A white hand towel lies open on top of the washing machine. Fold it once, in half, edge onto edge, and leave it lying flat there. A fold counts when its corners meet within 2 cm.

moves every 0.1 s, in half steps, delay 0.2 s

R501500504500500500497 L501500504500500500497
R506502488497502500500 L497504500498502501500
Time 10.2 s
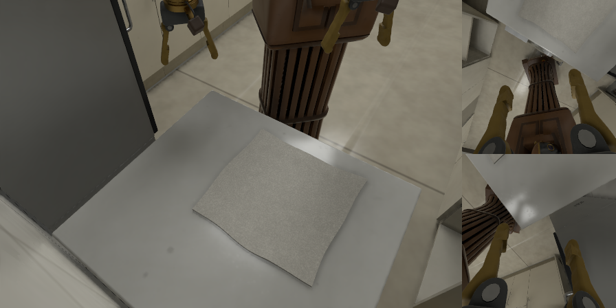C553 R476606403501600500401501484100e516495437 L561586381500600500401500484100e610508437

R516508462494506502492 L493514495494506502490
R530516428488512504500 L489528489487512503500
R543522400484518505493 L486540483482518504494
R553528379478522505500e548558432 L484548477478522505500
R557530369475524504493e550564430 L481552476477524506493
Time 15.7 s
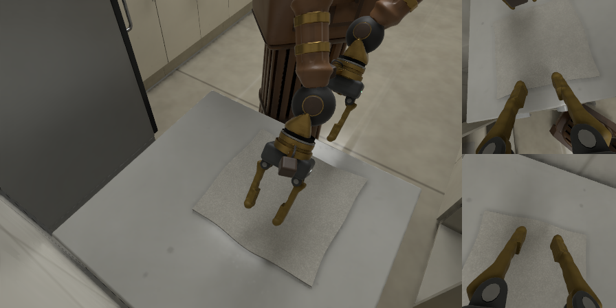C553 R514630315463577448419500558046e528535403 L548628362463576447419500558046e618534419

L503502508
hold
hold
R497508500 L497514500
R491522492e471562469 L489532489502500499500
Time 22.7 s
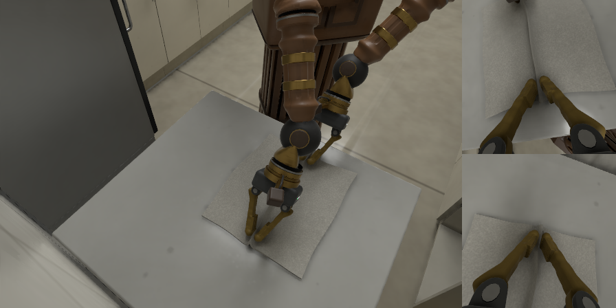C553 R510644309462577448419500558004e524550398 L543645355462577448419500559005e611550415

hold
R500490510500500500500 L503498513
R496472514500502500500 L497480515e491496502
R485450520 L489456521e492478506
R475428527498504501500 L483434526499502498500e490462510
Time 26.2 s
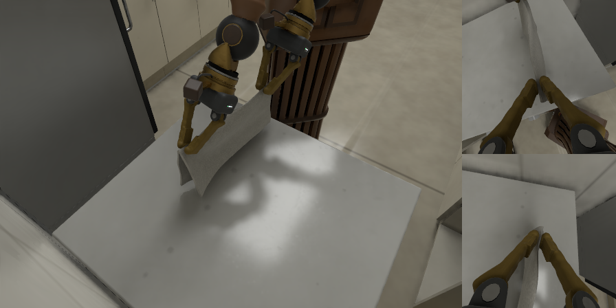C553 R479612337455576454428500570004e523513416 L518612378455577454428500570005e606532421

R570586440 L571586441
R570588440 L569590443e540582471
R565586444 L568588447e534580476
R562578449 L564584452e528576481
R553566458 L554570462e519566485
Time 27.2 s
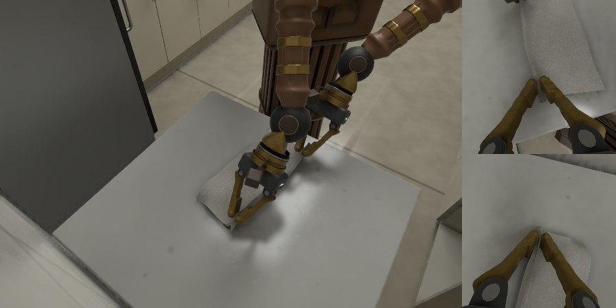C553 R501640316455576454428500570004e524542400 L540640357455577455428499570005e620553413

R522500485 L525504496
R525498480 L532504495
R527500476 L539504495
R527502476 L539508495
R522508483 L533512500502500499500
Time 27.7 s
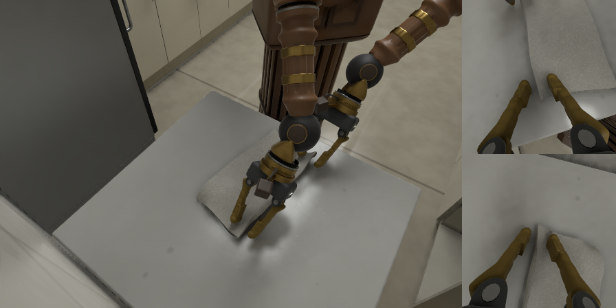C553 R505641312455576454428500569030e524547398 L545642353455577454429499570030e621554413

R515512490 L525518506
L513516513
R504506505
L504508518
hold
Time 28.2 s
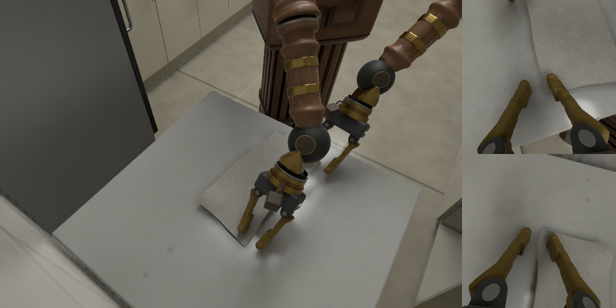C553 R508643308455577454428500569031e523553397 L550643351455577455429499570030e623554413

hold
R505482509499498498506 L506490518499498498506
R507462509499498498524 L509470518499498498524
R515430519 L514438527499498498500
R524406530497500500523 L518412536499498498519e518436514
R532390544 L524398547
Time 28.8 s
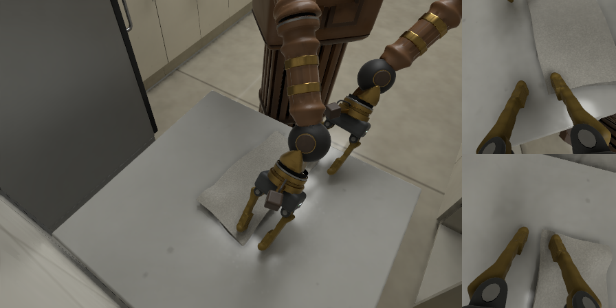C553 R509642308456577454428500569047e523552397 L550642351455577454428500570051e624553413

R538392551498500501508 L530398550499500498508
R534412547 L526418549
R527438537e497478510 L519444541
R517464525e491504495 L512472529502500499500
L506490518
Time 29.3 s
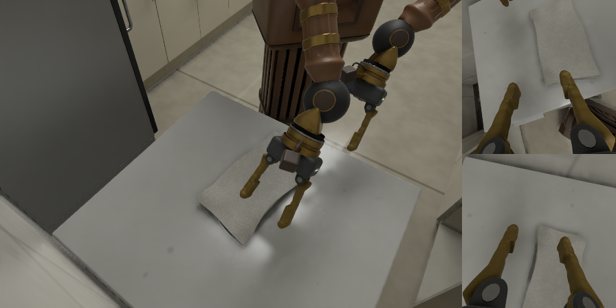C553 R514623315456576453428501569073e528533404 L554623356456576453428501569073e631537418

hold
hold
hold
hold
hold
hold
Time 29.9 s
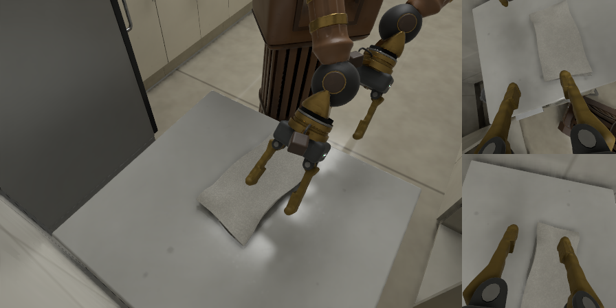C553 R516619317455576453428501569073e528529406 L556619359456577453428501569073e633533420

hold
R476500511500498500500
R446502519500496500500
R408506529500494500500
R383510536500492500500
R369516540500490500500
R365524542500490500500
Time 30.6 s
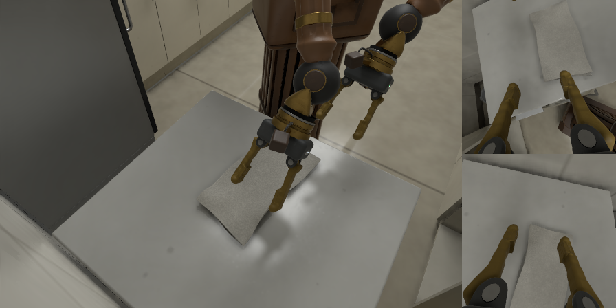C553 R507619319456576452426500568073e526527407 L556619359456577453428501569073e633533420

R364532544502488499500 L500504510
R365540545502488499500
R366554550503488500500
R372564550503490500500
R385566545503490500500e503608455
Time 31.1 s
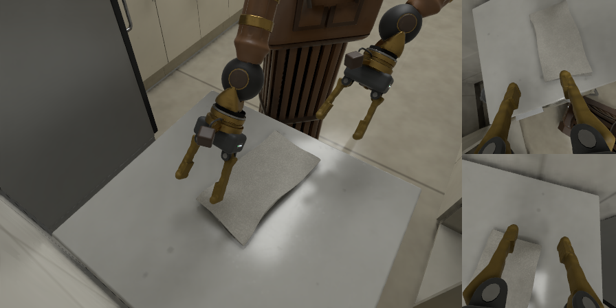C553 R477626327461577450421501562073e522527405 L556619358456577453428501569073e633533420

R400562538500490500500e489608457
R422556531500490500500e477594465
R441548526
R464532518500496500500
hold
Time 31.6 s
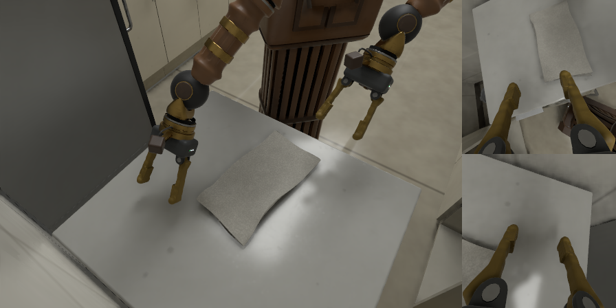C553 R459636331464577448418500557073e525543400 L556619358456577453428501569073e633533420

hold
hold
hold
R517486505500504500491 L482514506500500500491
R537472502500508500480 L463524501500500500480
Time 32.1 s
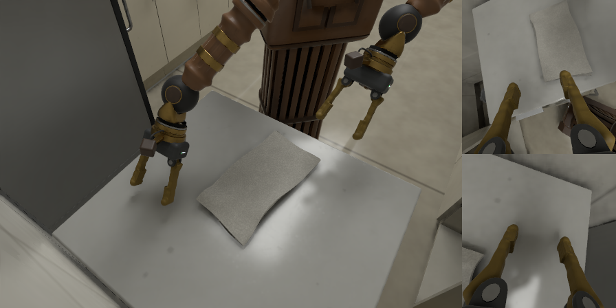C553 R456639332465577447417500556073e524548398 L556619358456577453428501569073e633533420

R566460494503512500500 L445538498
R588460486503512500481 L439546497500500500489
R610462472501512502500 L442550497
R622468467498512501489 L449550500500500500489
R628482468498512501500 L460550501
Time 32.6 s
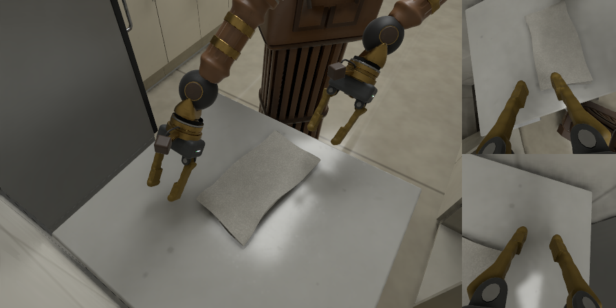C553 R466633329461577450421500561042e525540401 L547625356456577454428500569042e626537418

R626496469497512500500 L467550503
R623516469500512500500 L472554504e469570486
R617534471500510500500 L477554506501500502500
R601552476 L483552508
R579562484 L489548509
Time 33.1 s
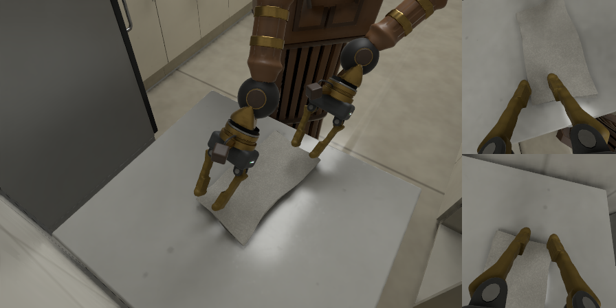C553 R490631321456576452426500568032e520531403 L539635354456577454428500569032e617546415

R553558494 L496538511
R532550498e494580477 L500530513
R515534503e487564480
R508522504e481554482 L501512514
L503506513499500498497
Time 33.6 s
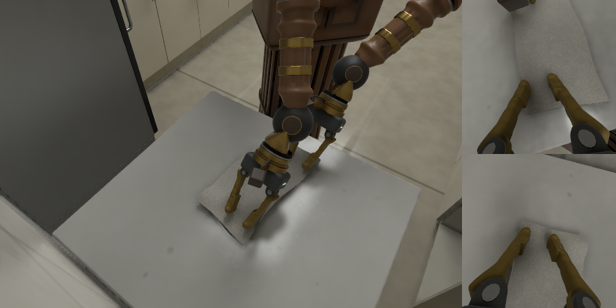C553 R503641317455576454428499569032e525542400 L537642354455577454428499570032e614555414

R502504506499498498497
R502502506499500498496 L504504515
R502502506500500500508
hold
hold
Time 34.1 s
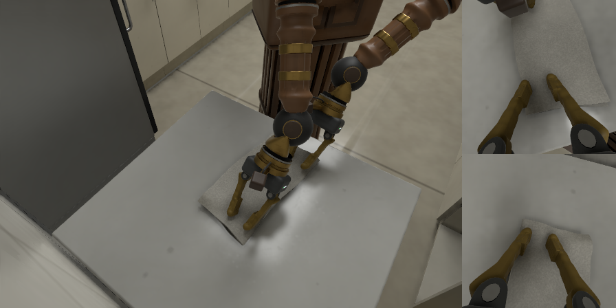C553 R503643317455576454428500569028e525545399 L537643354455576454428500570029e614556413

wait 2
R508500504499498498500 L510504510
R519502498 L519504505502498499500
R534500488 L539504497
R551500480 L555504489
R563500473 L567504485e532512495
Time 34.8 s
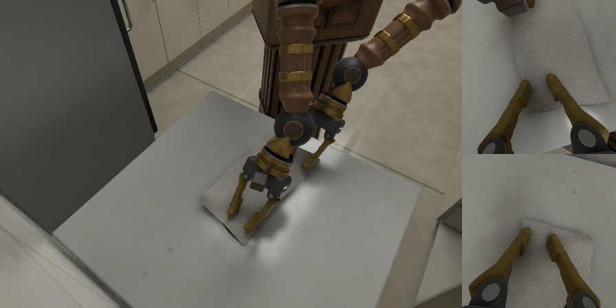C553 R504643317455577454428500569030e525545399 L538643354455577454428500570029e615556413

R566500471 L569504484e537510499
R560500476 L561502487e534514498
R548498483 L552502492500502500500
R532498492 L536502500
hold
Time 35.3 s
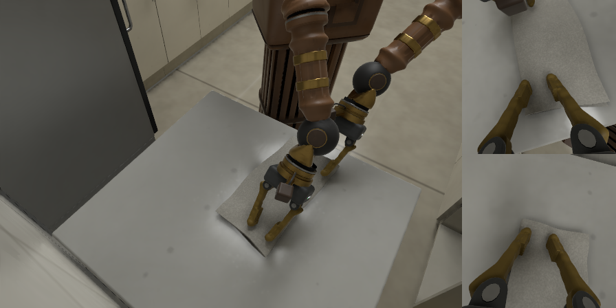C553 R515643311455577454428500569030e526553398 L550643348456577454428500569029e622554413

hold
hold
hold
hold
R502500506e500552497
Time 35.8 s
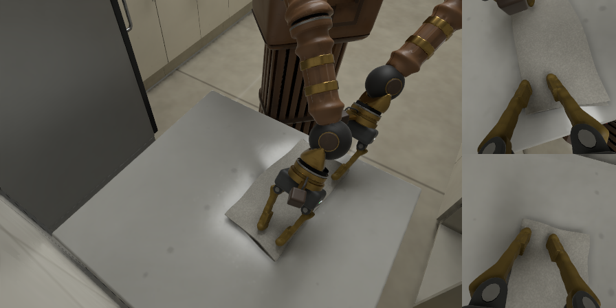C553 R518643309455577454428500569030e527554398 L553643346455577455428499570029e623554413

Re513556497
Re521556501
Re527556505
Re524560501
Re522558505
R496486508498494501500 L501502517
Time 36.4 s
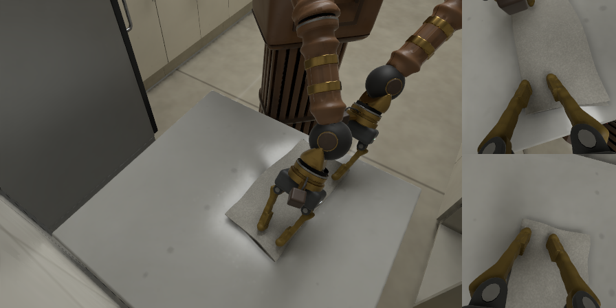C553 R518643309456577454428500569030e533555400 L553643346455577455428499570029e623554413

R486466511497486500500
R461446518496476501500
R431436526496470501500
R404442537495466504500
R387458544497466502500
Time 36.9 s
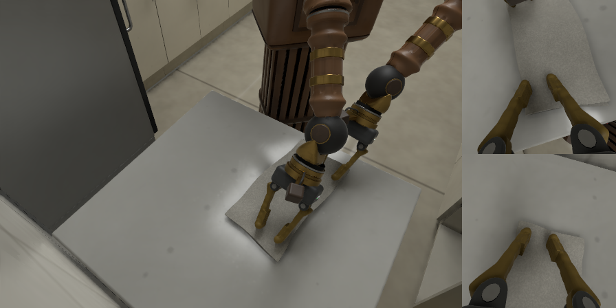C553 R516640310458576450424501565030e537551402 L553643346455577455428499570029e623554413

R379478547497468502500
R376496549497468502500
R385516548497468502500
R398534542496468501500
R425546534496470501500
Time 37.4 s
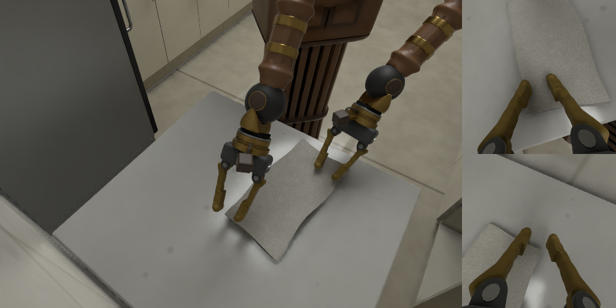C553 R495632316469574440411501546030e533538404 L553643346455577455428499570029e623554413

R452552523496476501500
R476542514498482501500
R489526509
hold
hold
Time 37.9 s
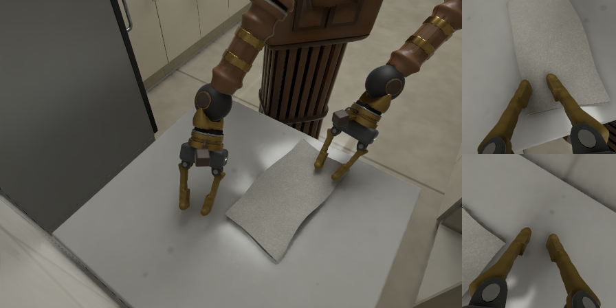C553 R480639322480572433404501529030e527545400 L553643346455577455428499570029e623554413

R502502506
hold
R505498506500500500503 L501496517
R516482508506504498500 L501480517
R536466510512508493503 L504458518500498500508
R568454515524514489500 L508436519
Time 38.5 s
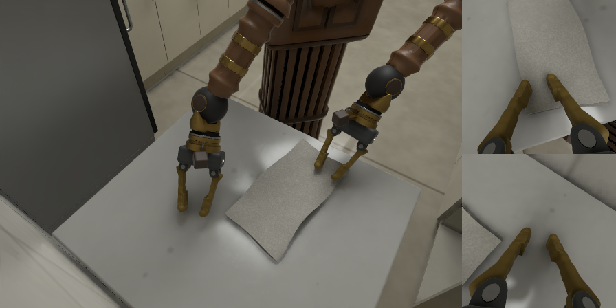C553 R479641322481572433404500527033e527545400 L553643346455577455428499570029e623553413

R599450519530520484504 L513422520497500500520
R626450518535522483500 L520420522497500500500
R645456516536524482503 L526422523497500500518
R652472518538524480500 L534430527
R654488521540526479503 L539434527498500501511
